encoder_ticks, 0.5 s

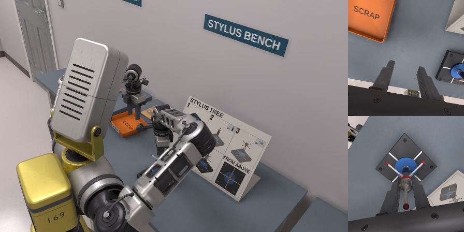R joints 117 -5 -112 87 -60 70 105, 376 89 138, 0 0 -100, 40 92 0, 25. L joints 93 71 -74 112 -82 107 52, 381 331 195, 0 0 -100, 18 -98 0, 45. Torso joints 405. Base. Camera -114 -633 927, 50 66 -56, 82 -56 7
3382,1993,773,3038,1370,2842,3239,25,3103,2861,1204,3321,1112,3263,2638,45,405,0,0,2048

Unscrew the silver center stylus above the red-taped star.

3437,1967,712,3037,1449,2789,3702,25,3103,2861,1204,3321,1111,3262,2639,45,405,0,0,2048
